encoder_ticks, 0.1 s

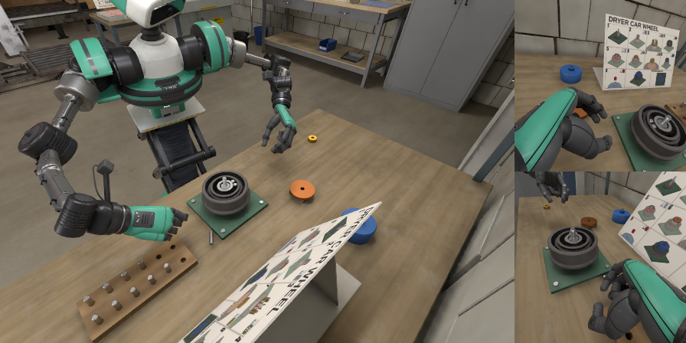R joints 75 39 -54 57 109 -86 -32, 576 -197 936, -41 29 -86, 57 82 0, 11, tips 17 28 106, 18 64 107, 6 43 73, -10 40 65, -21 39 59. L joints 37 66 -28 122 65 -46 71, 525 157 992, 13 -73 -67, -98 -17 0, 28, tips 15 -25 124, 24 -68 125, 6 -68 125, -10 -41 66, -22 -40 60. Torso joints 230. Base. Camera 1032 -234 1471, -61 41 -68, 56 83 0
2906,2488,1430,2700,3287,1070,1682,11,17,28,106,18,64,107,6,43,73,-10,40,65,-21,39,59,2466,2803,1729,3437,2791,1528,2857,28,15,-25,124,24,-68,125,6,-68,125,-10,-41,66,-22,-40,60,230,0,0,2048

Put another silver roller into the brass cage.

2909,2481,1429,2683,3286,1066,1673,11,17,29,106,17,65,108,6,44,75,-10,40,66,-21,39,60,2474,2792,1723,3431,2786,1520,2856,28,15,-25,124,24,-68,125,6,-67,125,-10,-40,65,-22,-40,60,230,7,-8,2070
